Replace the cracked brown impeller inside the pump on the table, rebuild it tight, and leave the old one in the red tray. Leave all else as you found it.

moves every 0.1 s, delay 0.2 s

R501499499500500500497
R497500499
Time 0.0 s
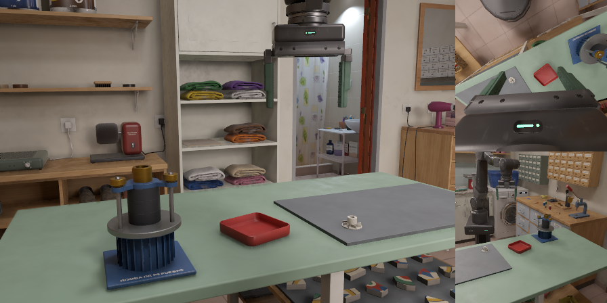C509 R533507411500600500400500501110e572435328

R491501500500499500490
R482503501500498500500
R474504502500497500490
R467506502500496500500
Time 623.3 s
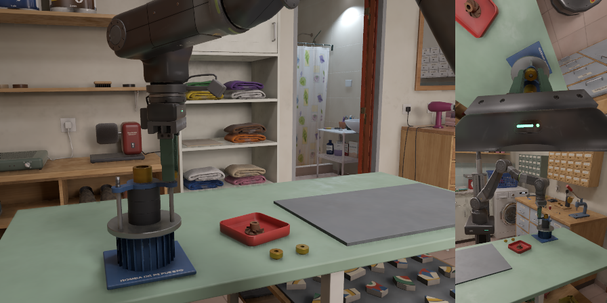C509 R475538415500600499496499400025e534456347

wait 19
R501499499500509501500
R501499499500525501500
R501499499500535500500
R501499499500538500500
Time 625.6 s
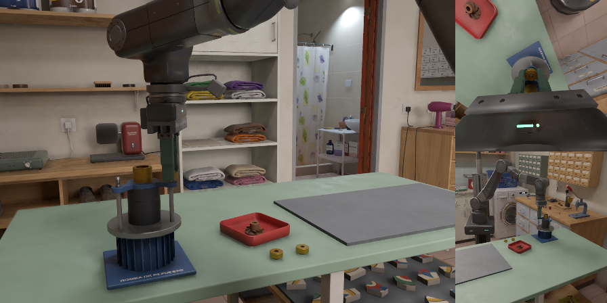C509 R475538415500600499491499400025e534456347

R501499499500538500500
R501499499500539500500
R501499499500539500500
R501499499500538500500
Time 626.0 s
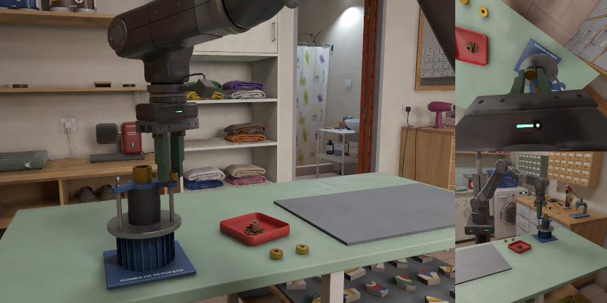C509 R475538415500600500433499426025e534456347

R501499499500538500500
R501499499500539500500
R501499499500539500500
R501499499500538500500
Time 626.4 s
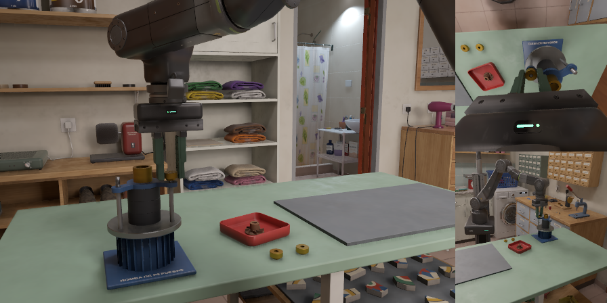C509 R475538415499600500403499477025e534456347

R501499499500538500500
R501499499500539500500
R501499499500539500500
R501499499500538500500
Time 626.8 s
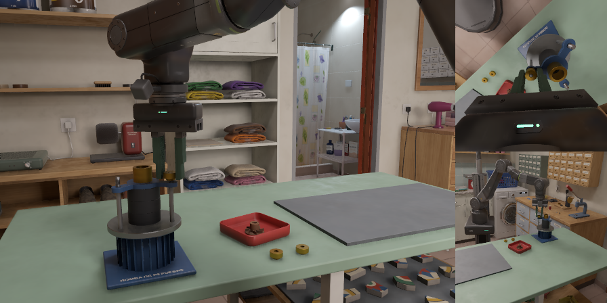C509 R475538415500600500406500535025e534456347

R501499499500538500500
R501499499500539500500
R501499499500539500500
R501499499500539500500
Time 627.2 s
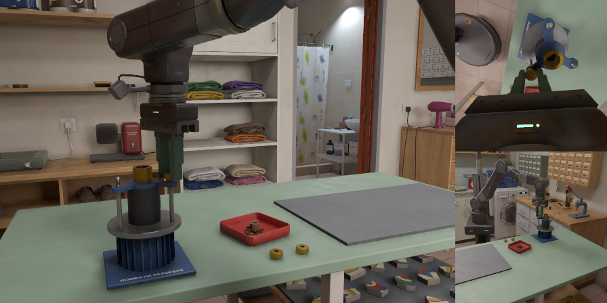C509 R475538415500600500443500582025e534456347

R501499499500538500500
R501499499500529500500
R501499499500514500500
hold
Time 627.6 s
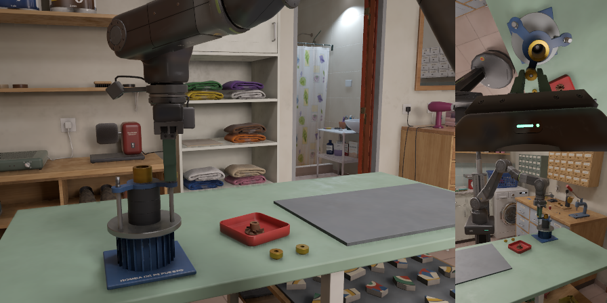C509 R475538415500600500497500600025e534456347

hold
R501499499500500500514
hold
hold
hold
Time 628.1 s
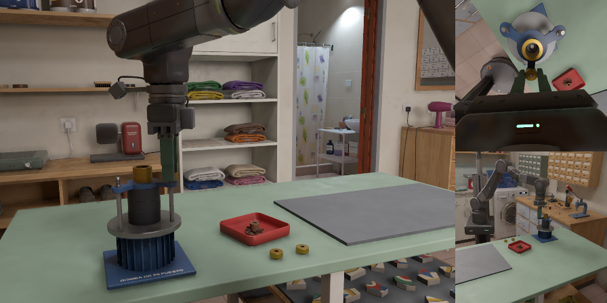C509 R475538415500600501504499600025e534456347

hold
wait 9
R501499499500493500500
R501499499500481500500
R501499499500473500500
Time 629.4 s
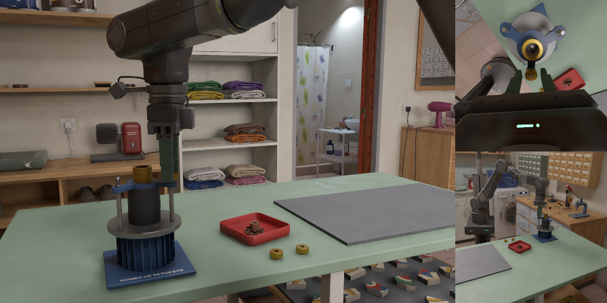C509 R475538415500600500502500600039e534456347

R501499499500470501500
R501499499500470501500
R501499499500470500500
R501499499500470500500
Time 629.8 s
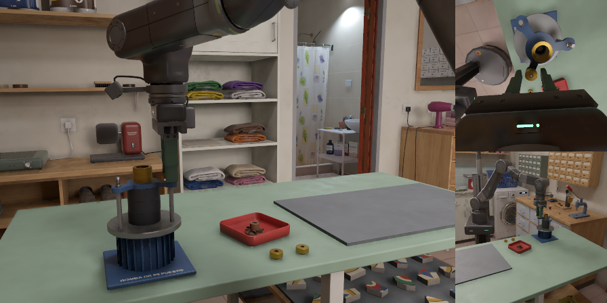C509 R475538415499600500462500592039e534456347

R501499499500470500500
R502499499501470500500
R501499499501470500500
R501499499500471500500
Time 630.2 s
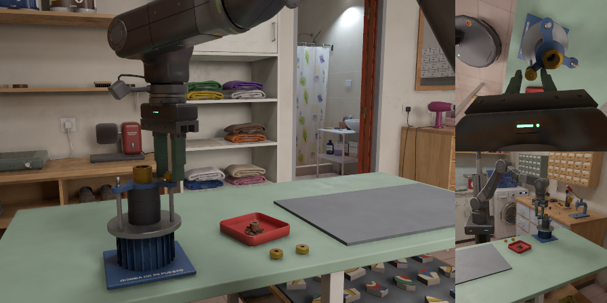C509 R475538415499600500424500565039e534456347

R501499500500471500500
R501499500500470500500
R501499499500470500500
R501499498500470500500
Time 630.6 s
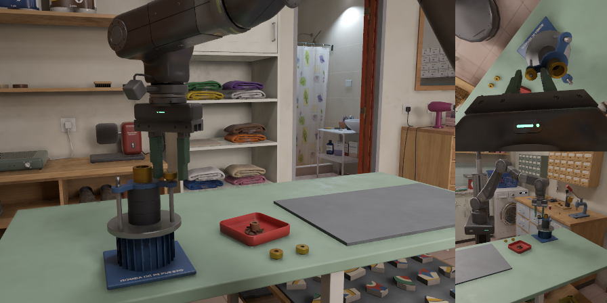C509 R475538415499600500405499530039e534456347

R501499499500470500500
R501499499500470500500
R501499499500470500500
R501499499500470500500
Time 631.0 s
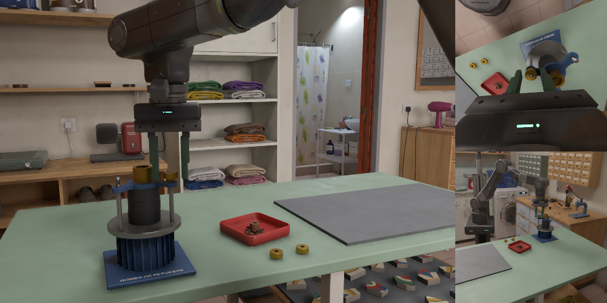C509 R475538415499600500402499478039e534456347

R501499499500471500500
R501499499500471500500
R501499499500470500500
R501499499500470500500
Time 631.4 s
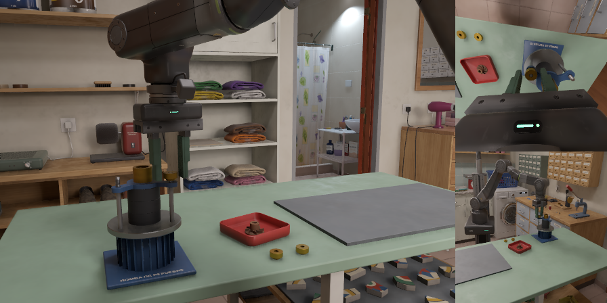C509 R475538415500600499419499442039e534456347

R501499499500470501500
R501499499500470501500
R501499499500470500500
R501499499500470500500
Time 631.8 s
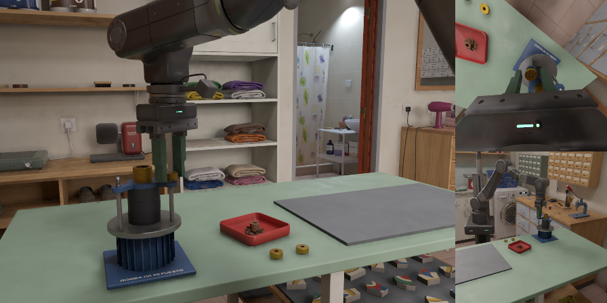C509 R475538415499600499459499409039e534456347

R501499499501477500500
R501498499501490500500
hold
hold
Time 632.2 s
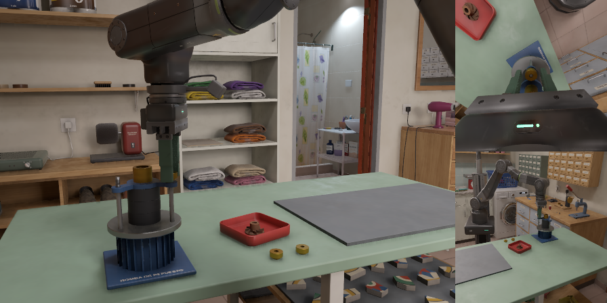C509 R475538415500600499495499400039e534456347

hold
hold
hold
hold
R501499499500500500496
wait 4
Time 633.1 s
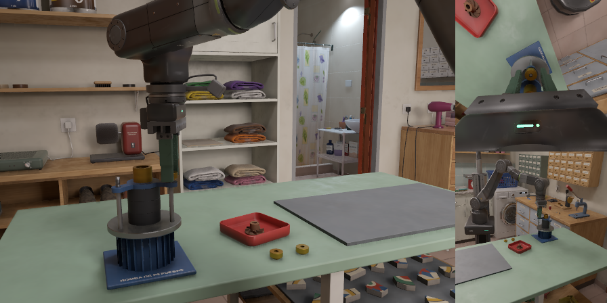C509 R474538414500600499496499400039e534456347

R501499499500500500496
hold
R501499499500500500496
hold
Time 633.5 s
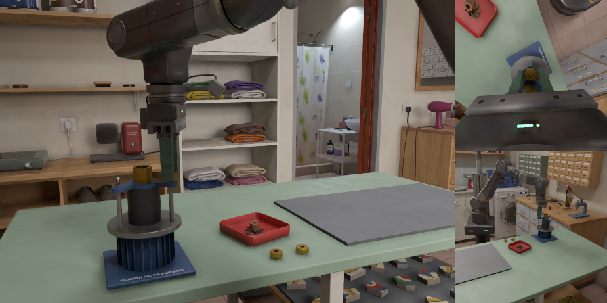C509 R474538414500600499496499400031e534456347

R501499499500500500496
hold
R501499499500500500496
hold
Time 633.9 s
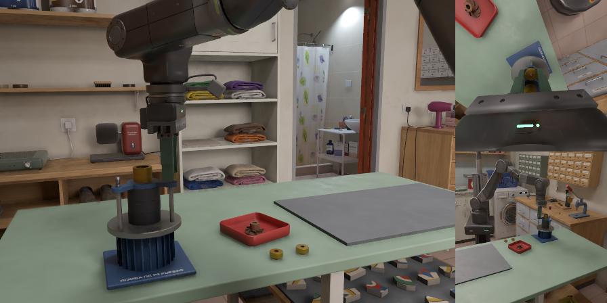C509 R474538415500600499496499400025e534456347

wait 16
R501499499500509501500
R501499499500525500500
R501499499500535500500
R501499499500538500500
R501499499500538500500
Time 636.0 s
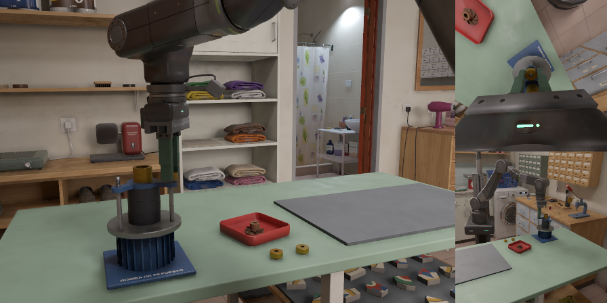C509 R474538415500600499471499404025e534456347

R501499499500538500500
R501499499500539500500
R501499499500539500500
R501499499500539500500
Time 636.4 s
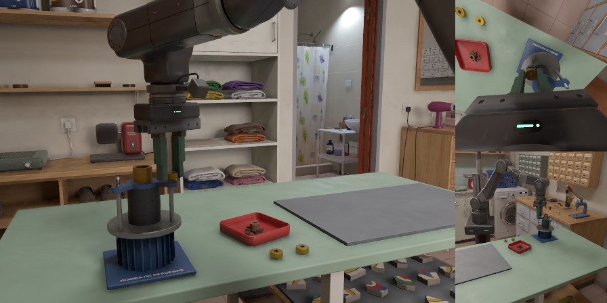C509 R475538415499600499423499437025e534456347

R501499499500539500500
R501499499500538500500
R501499499500538500500
R501499499500539500500
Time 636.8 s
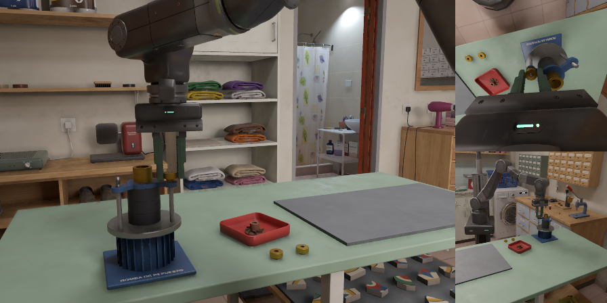C509 R475538415499600500400499492025e534456347

R501499499500539500500
R501499499500538500500
R501499499500538500500
R501499499500539500500
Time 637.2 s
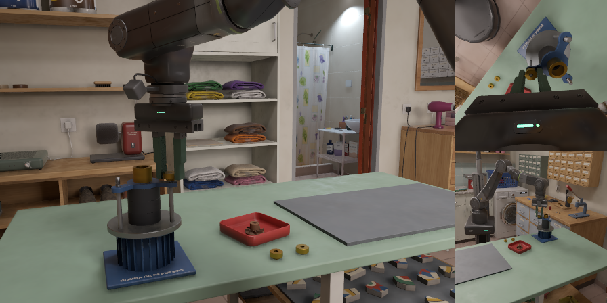C509 R475538415499600500413499549025e534456347

R501499499500539500500
R501499499500538500500
R501499499500538500500
R501499499500539500500
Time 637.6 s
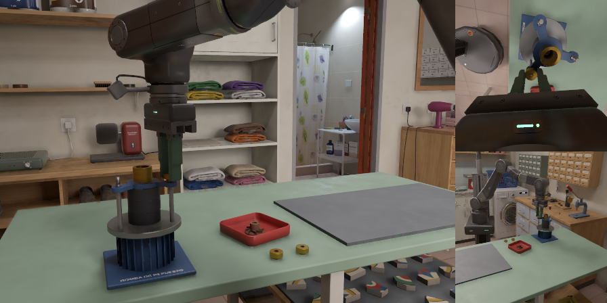C509 R475538415499600500450499586025e534456347

R501499499500530500500
R501499499500514500500
hold
hold
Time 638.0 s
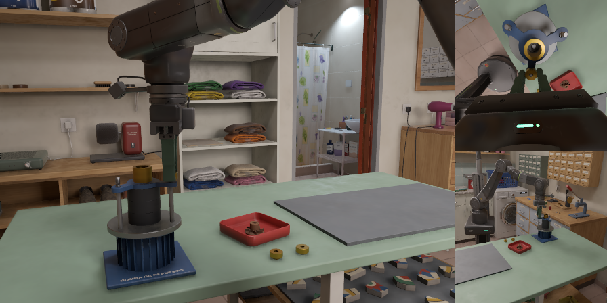C509 R475538415500600501501499600025e534456347

R501499499500500500514
hold
hold
hold
hold
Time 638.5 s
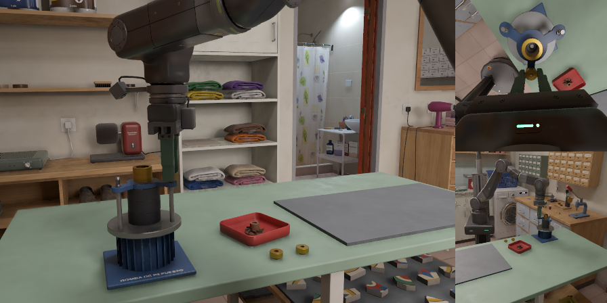C509 R475538415500600501505499600025e534456347

hold
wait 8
R501499499500493500500
R501499499500481500500
R501499499500473500500
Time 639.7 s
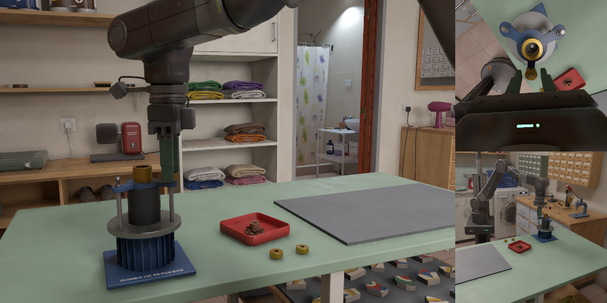C509 R475538415500600500500500600039e534456347

R501499499500470501500
R501499499500470501500
R501499499500470500500
R500499499500470500500
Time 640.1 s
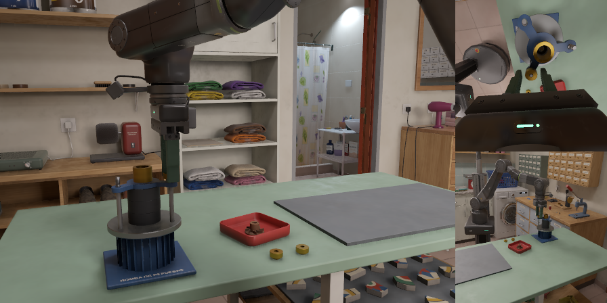C509 R475538415499600500462499593039e534456347

R500499499500470500500
R501499499501470500500
R501499499501470500500
R502499499500471500500
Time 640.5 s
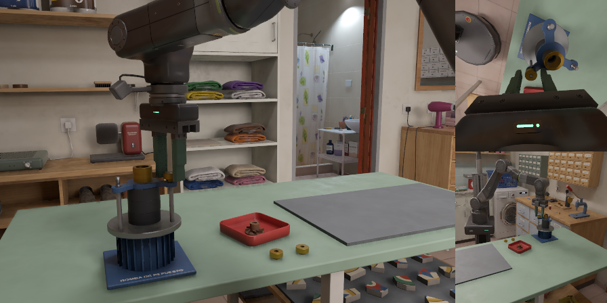C509 R475538415499600500421499561039e534456347

R502499500500471500500
R501499500500470500500
R500499499500470500500
R501499498500470500500
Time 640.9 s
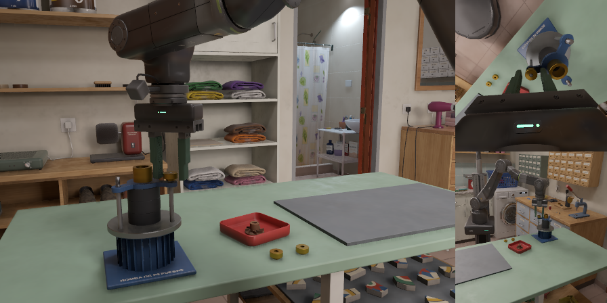C509 R475538415499600500403499525039e534456347

R501499498500470500500
R501499499500470500500
R501499500500470500500
R501499500500471500500
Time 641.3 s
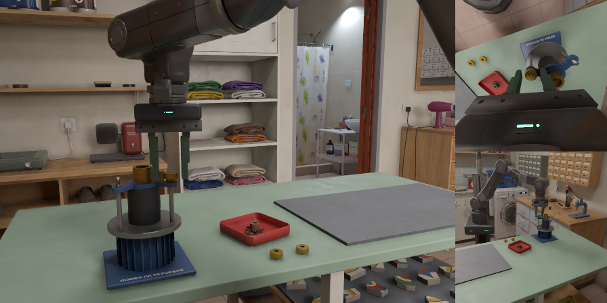C509 R475538415499600499404499473039e534456347

R501499499500471500500
R501499498500470501500
R501499499500470501500
R501498499500470500500
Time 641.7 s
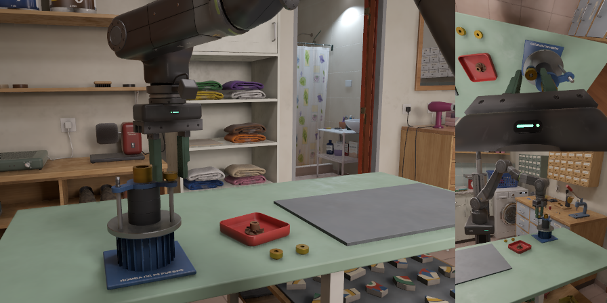C509 R474538414499600499426499433039e534456347

R501499499500470500500
R501499499500470500500
R501499499501470500500
R501499499501470500500
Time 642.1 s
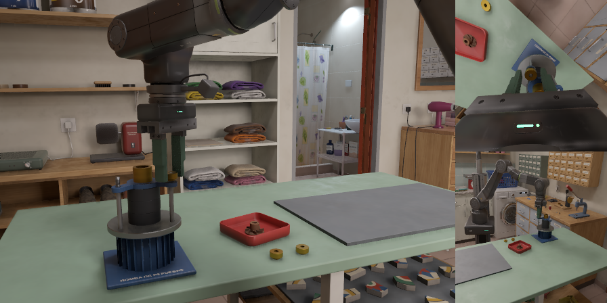C509 R475538414500600498464498407039e534456347

R501499499500477500500
hold
R501499500500498500500
hold
